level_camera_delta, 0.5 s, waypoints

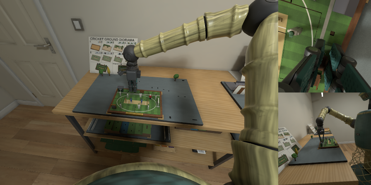R -40 448 540, 0 100 -2, 12 2 99, 12. Base. Head -7 42. Camera 513, 0 67 74, 100 0 0

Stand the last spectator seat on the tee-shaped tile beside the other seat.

R499511502496501500489 B500500500 E500500
